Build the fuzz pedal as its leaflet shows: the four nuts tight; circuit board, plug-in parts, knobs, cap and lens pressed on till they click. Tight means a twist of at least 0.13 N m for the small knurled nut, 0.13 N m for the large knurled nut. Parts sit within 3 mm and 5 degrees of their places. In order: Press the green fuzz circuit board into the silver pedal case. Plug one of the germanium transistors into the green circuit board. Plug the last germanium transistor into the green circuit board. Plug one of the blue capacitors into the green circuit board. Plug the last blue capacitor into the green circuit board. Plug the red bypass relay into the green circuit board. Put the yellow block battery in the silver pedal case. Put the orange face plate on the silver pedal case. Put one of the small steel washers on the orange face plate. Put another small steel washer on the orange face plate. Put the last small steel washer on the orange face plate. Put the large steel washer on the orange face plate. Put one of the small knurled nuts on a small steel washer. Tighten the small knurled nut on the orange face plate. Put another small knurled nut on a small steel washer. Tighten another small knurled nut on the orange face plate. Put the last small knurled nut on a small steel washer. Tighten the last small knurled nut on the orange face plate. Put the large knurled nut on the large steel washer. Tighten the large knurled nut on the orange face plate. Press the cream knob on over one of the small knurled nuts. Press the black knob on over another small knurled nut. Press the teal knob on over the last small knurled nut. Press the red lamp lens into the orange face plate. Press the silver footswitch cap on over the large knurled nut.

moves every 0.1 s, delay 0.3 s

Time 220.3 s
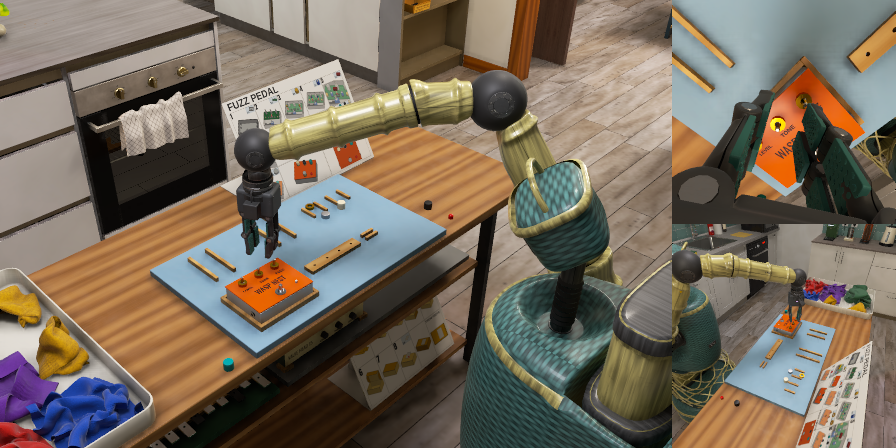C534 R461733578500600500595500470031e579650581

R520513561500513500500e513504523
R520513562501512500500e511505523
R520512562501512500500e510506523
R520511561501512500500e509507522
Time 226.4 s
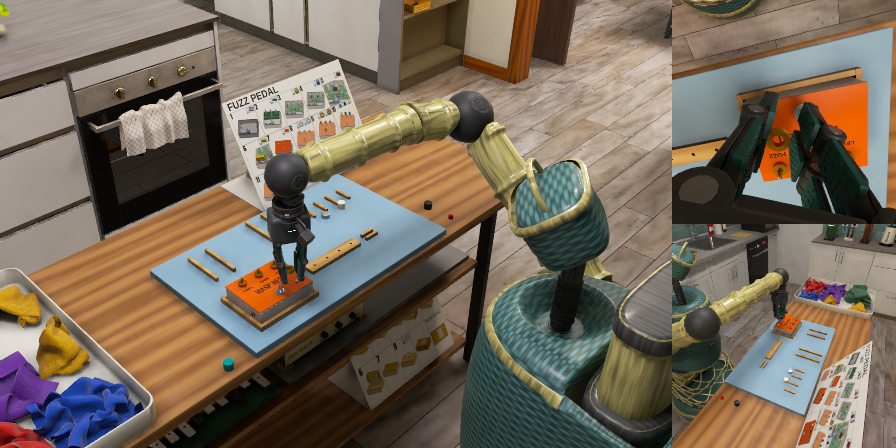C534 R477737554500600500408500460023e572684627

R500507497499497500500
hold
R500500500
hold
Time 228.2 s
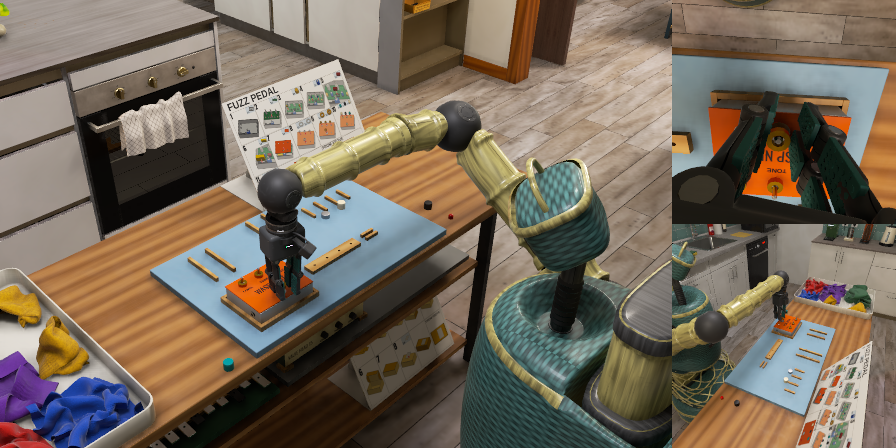C534 R474744552500600500416500446023e567690628

hold
R500501500500500500514
R500501500500500500508
hold
hold
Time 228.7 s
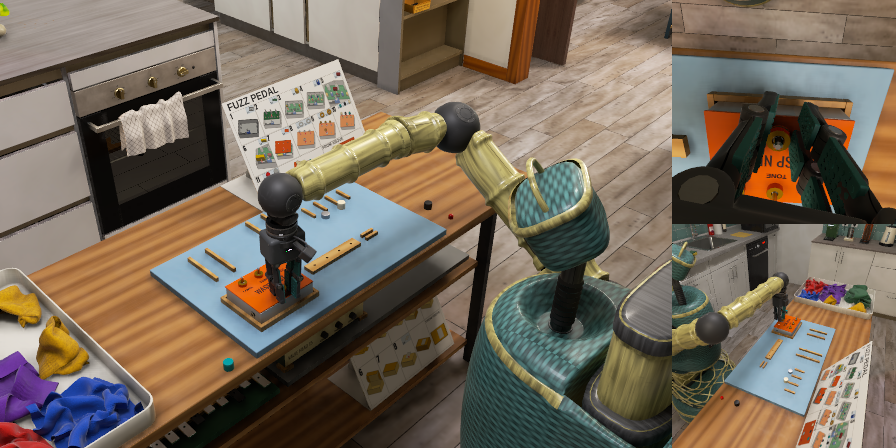C534 R474746552500600500416500446023e567690628

hold
hold
R499500500500492500500
R498500502500478500500
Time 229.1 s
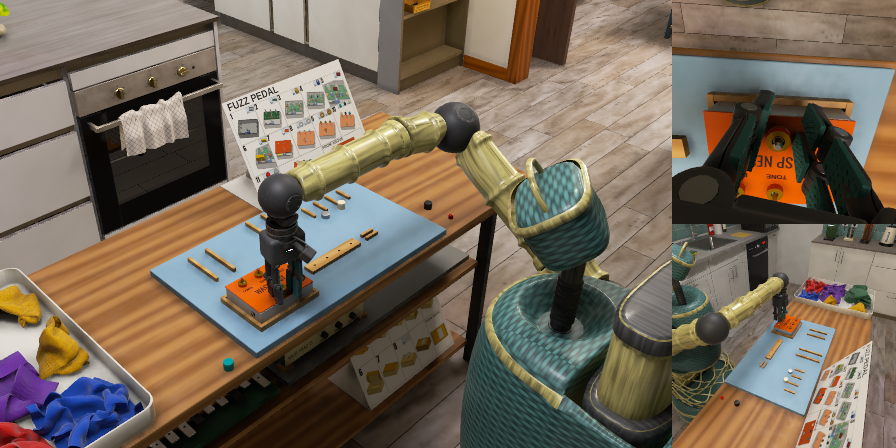C534 R474746552500600500416500446031e567690628

R498500504500469500500e493517508
R498500504500466500500e492520509
R498500503500465500500e492519507
R497500502500464500500
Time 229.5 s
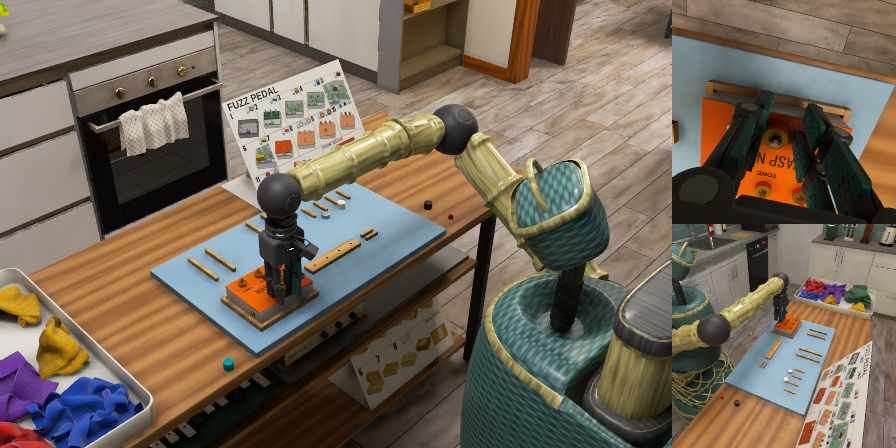C534 R474746553500600500433500426031e566694630

R497500502500465500500e493516505
R497500501500465501500
R497501501500464501500e494517505
R497501501500464500500
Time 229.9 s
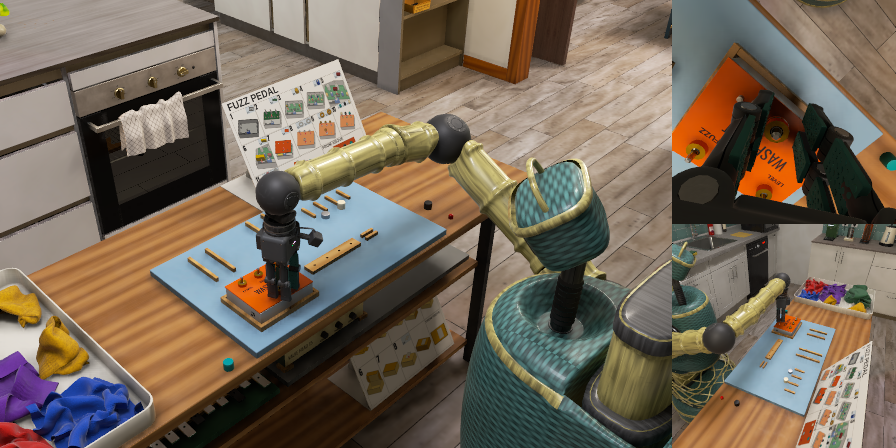C534 R473746555501600500479500402032e563701633

R497500502500465500500e493517504
R498499503500465500500
R499500503500473500500
R499501501500487500500
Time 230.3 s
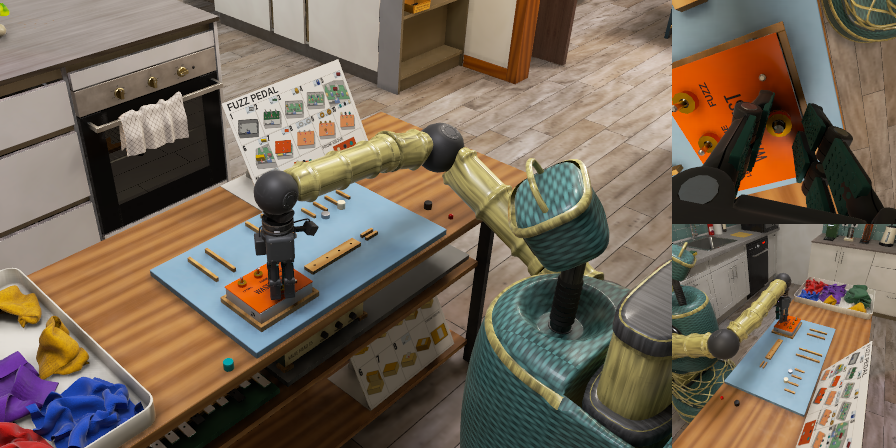C534 R472746555500600500531500405031e560708634

R500501500500497500482
R500500500500499500500
R500500500500511500500e501499500
R500500500500533500500
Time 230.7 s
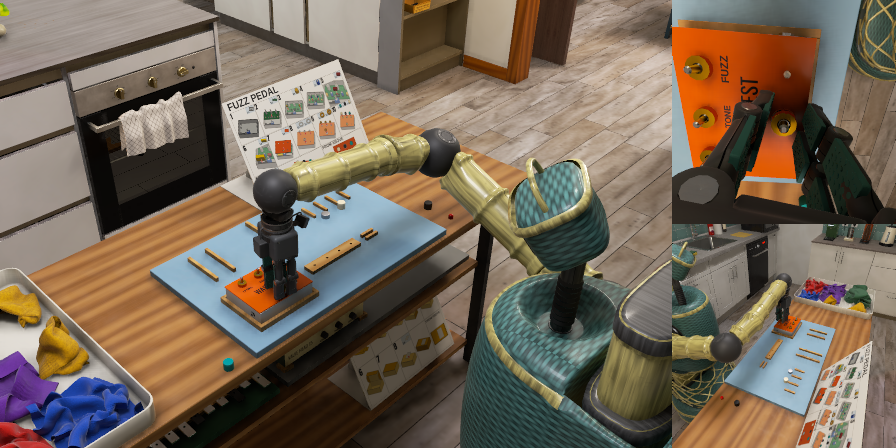C534 R471746556500600500554500416031e559710635

R500499500500549500500e507482496
R500499500500554500492
R500499501500555500500e509477494
R500499500500555500500e509477493
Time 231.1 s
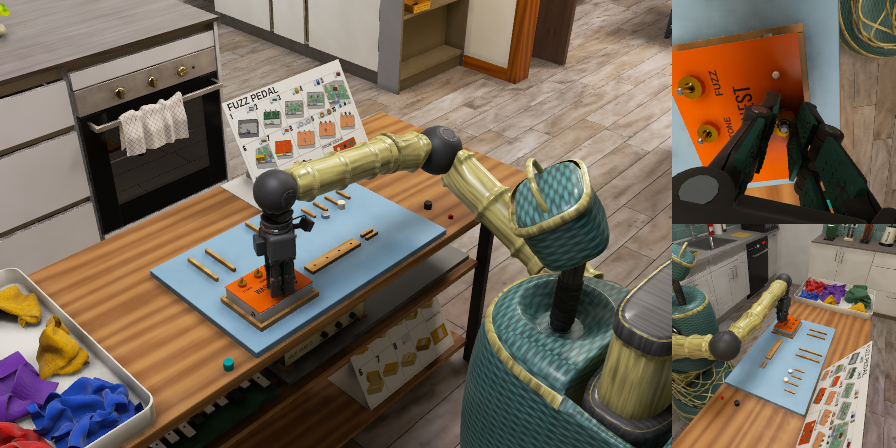C534 R471746556500600500516500401019e561706634

R499499500500555500500e510476491
R499499500501555500500e510474489
R500499500501554500500
R500499500501555500500e511473487
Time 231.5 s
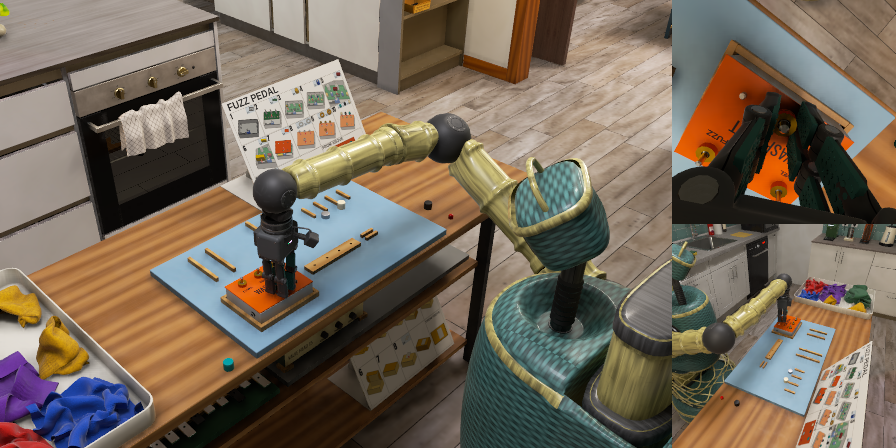C534 R471746556500600499447499415019e564699632

R500499500501555500500
R500499500500555500500e510473483
R500499500501556500500
R500499500501557500500e510471479
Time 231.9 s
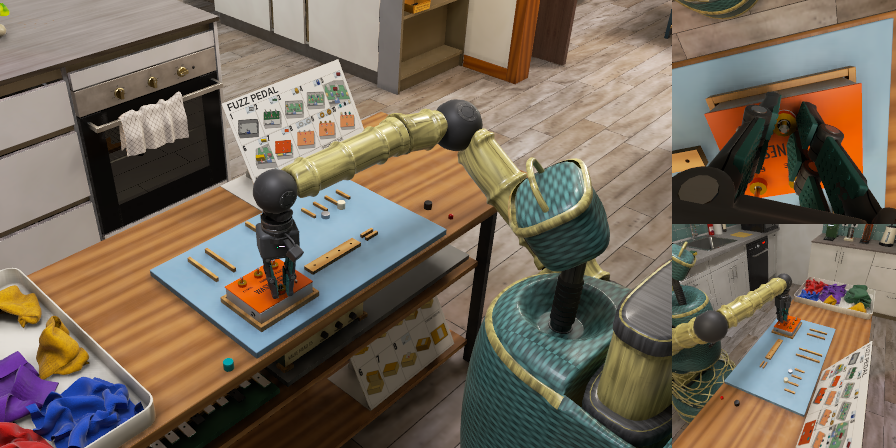C534 R471746556500600500400500491019e569685626

R500499500501558500500
R500499500500558500500e511471474
R500499500501558500500
R500499500500560500500e510471467
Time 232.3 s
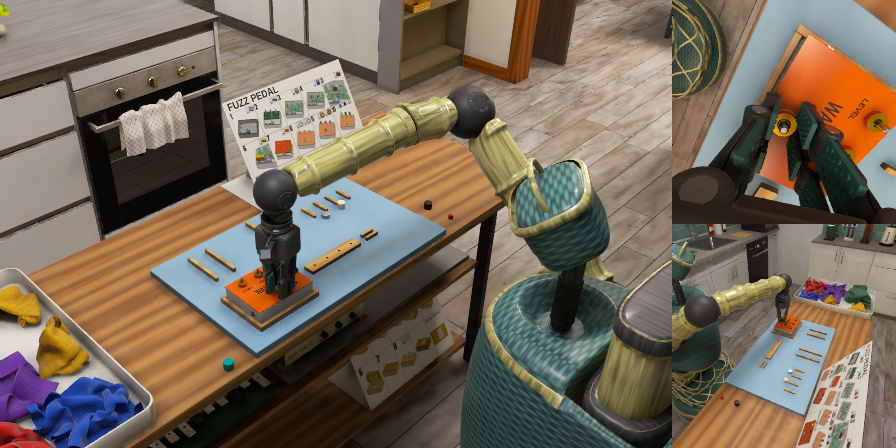C534 R472746556500600500428500569019e574673617

R500499500501560500500
R500499500501561500500e509473461
R500499500501560500500
R500499500500560500500e507475456
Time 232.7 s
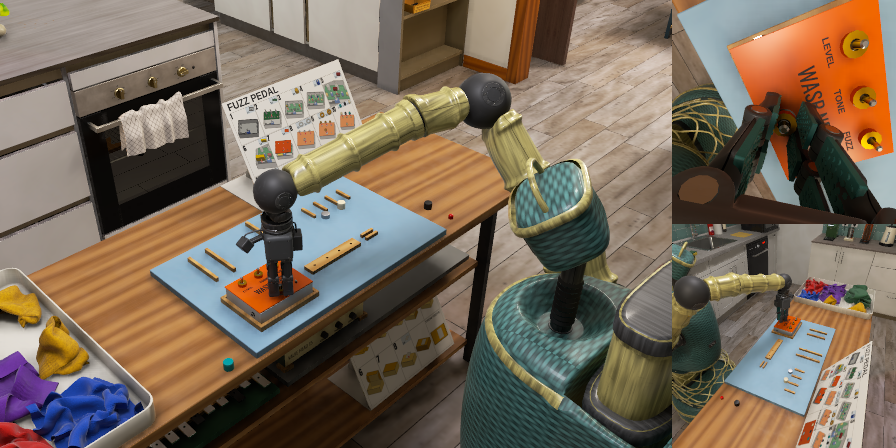C534 R471746556500600500496500600019e578664608

R500499500501560500500
R500499500501560500500e505480450
R500499500501560500500
R500499500501550500500
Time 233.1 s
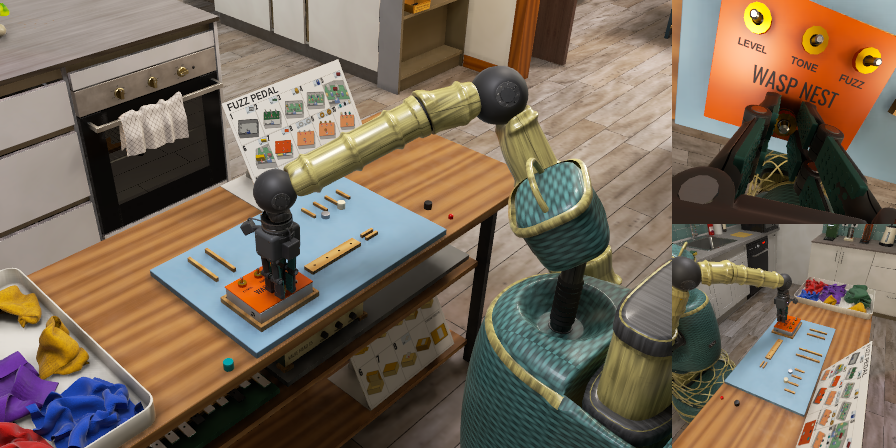C534 R471746556500600499583500556019e582650585

R500499500501528500500
hold
R500499501500501500500
hold
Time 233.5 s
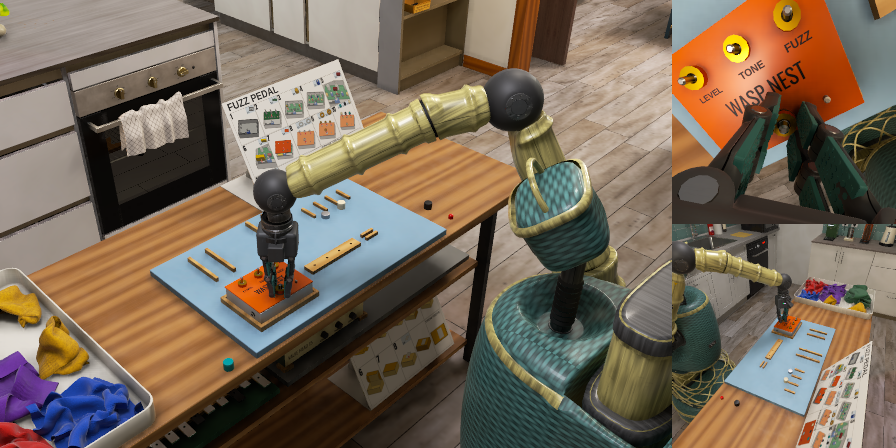C534 R471746556500600500600500491019e583645567

R500499501500499500514e500501506
R500499501500498500508e500502512
R500500500500489500500e499505520
R500501499500467500500
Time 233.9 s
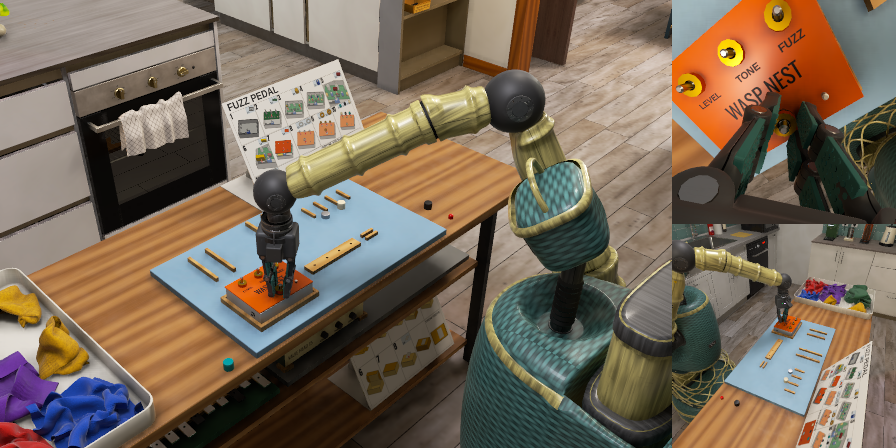C534 R471746556500600500599500490019e583645567

R500500499500448500500e497515547
R500500500500441500500
R500500500500441500500e493522549
R500500499500440500500
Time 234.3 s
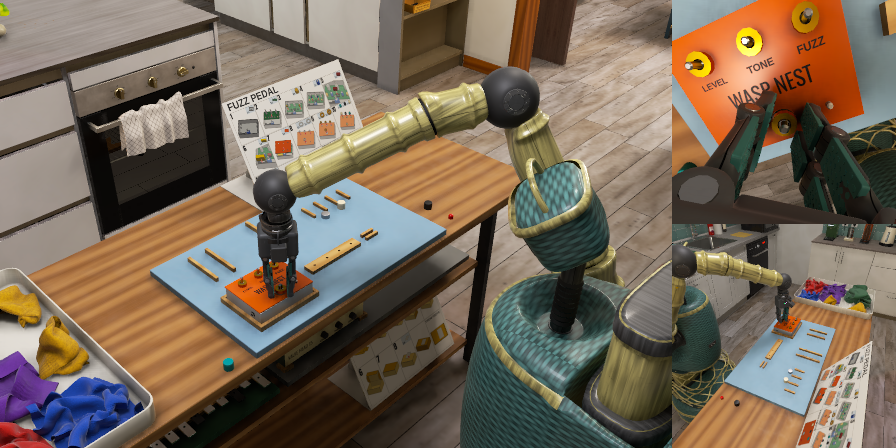C534 R471746556500600500594500534027e583649581

R500500501500441500500e491526543
R500500500500440499500
R500500500500440499500e489529536
R500500500500441500500
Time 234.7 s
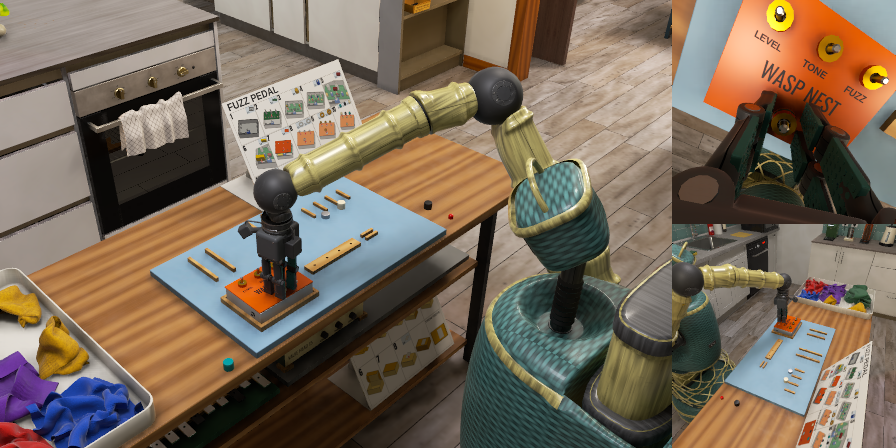C534 R471746556500600500534500594027e579659601

R500501500500441500500e490530531
R500501499500442500500
R500501500500443500500e489530525
R500500500500443500500
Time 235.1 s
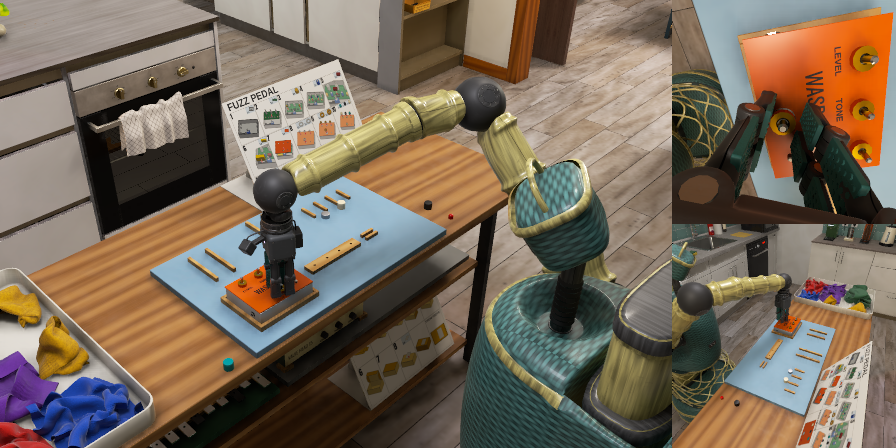C534 R472746556500600500457500590027e576668612

R500500500500443499500e488529520
R500500499500444500500
R500501499500444500500e489528516
R500500500500445500500
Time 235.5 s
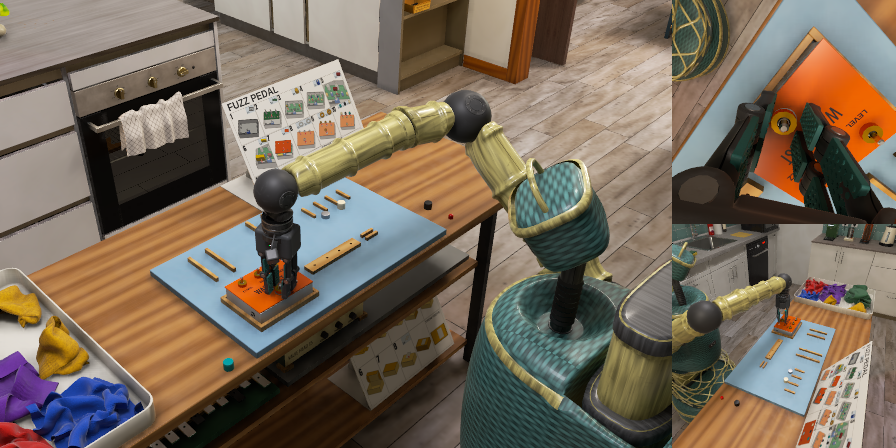C534 R472746556500600500401500517027e570683625

R499501500500445500500e489527512
R500500500500446500500e488527510
R500501500500446500500
R500501500501446500500e490523507
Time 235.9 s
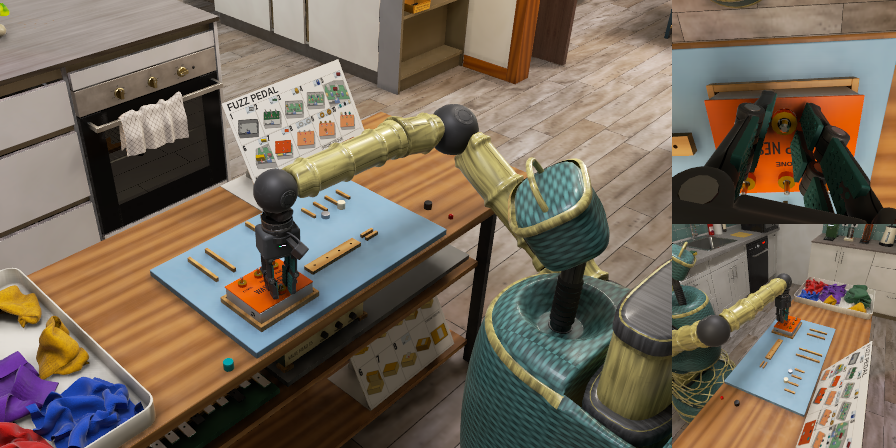C534 R471746556499600500421499438027e566695631

R500500499501446500500
R500500499500446499500e490523505
R500500500500446500500e490524505
R500501501500453500485
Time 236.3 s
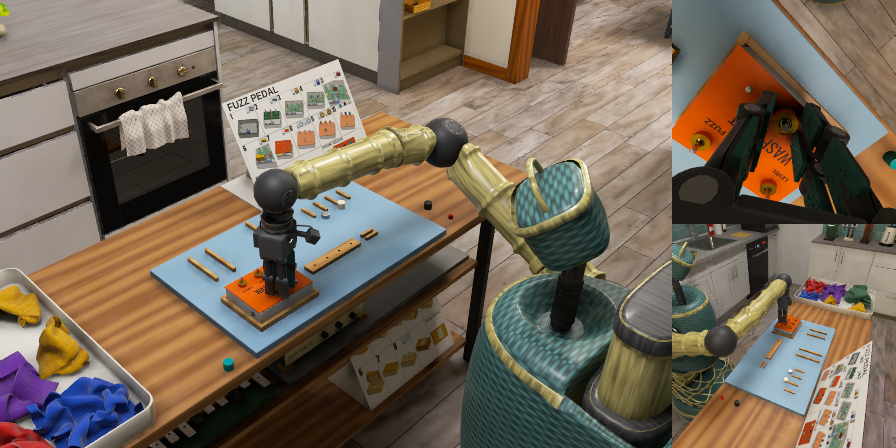C534 R471746556500600500490500401027e562705634

R500500500500471500500
R500499499500496500500e498503500
R500499500500525500500e503492498
R500499500500546500500e507482496
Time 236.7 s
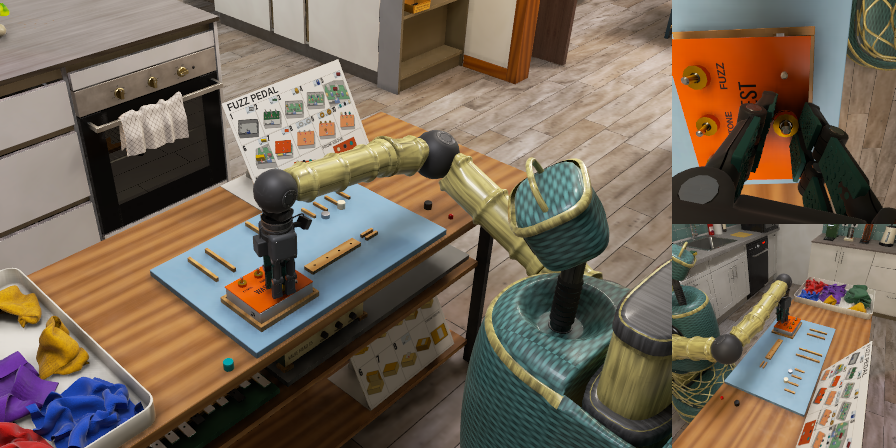C534 R471746556500600500552500415020e559712636

R500499500500554500500e509478495
R500499500500556500500e509476494
R500499500500555500500e509476493
R500499499501555500500e509476492
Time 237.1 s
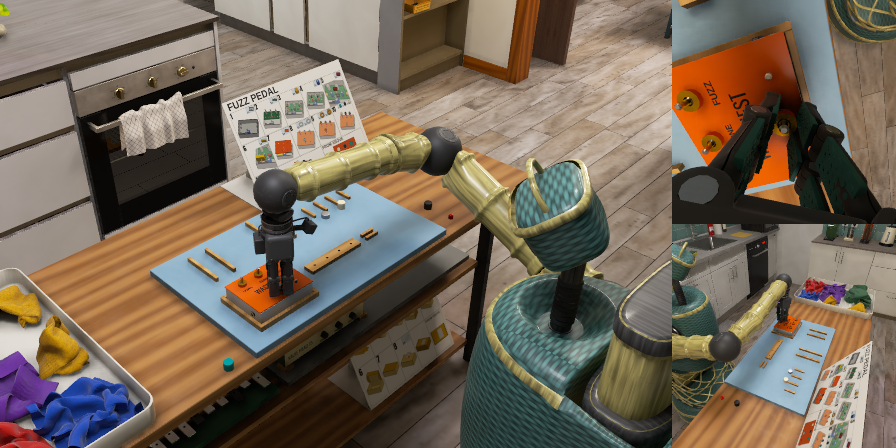C534 R471746556500600500500500400019e561707635

R500499500501555500500
R500499500500555500500e510473489
R500499500500554500500e510475489
R500499500500554500500
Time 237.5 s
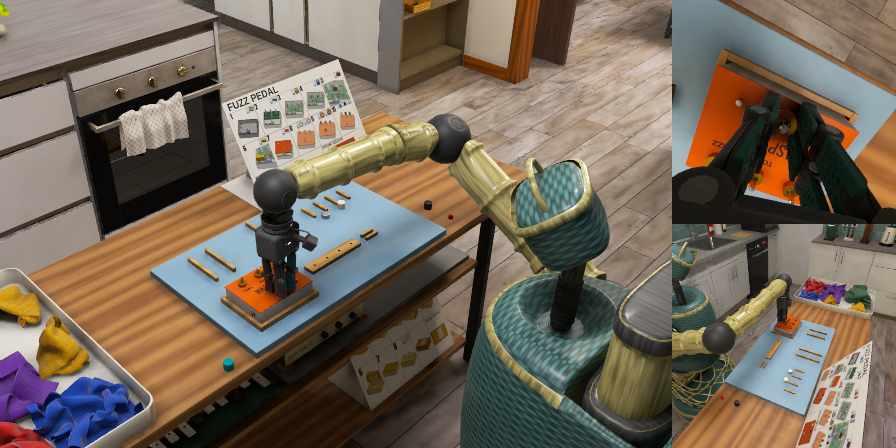C534 R471746556500600500427500432019e565696631

R500499499501555500500e510473484
R500499499501556500500
R500499500500557500500e510472481
R500499500500557500500
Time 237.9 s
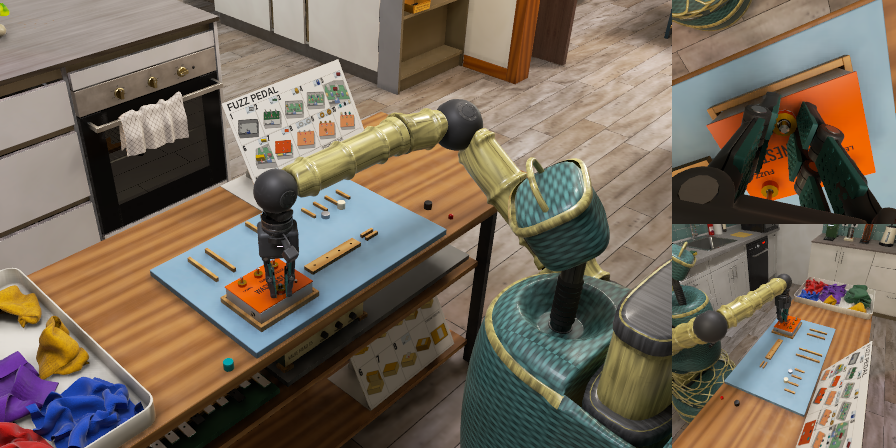C534 R471746556500600500400500506019e570685626

R500499500500557500500e510472477
R500499500501559500500
R500499500501559500500e510471470
R500499500501559500500
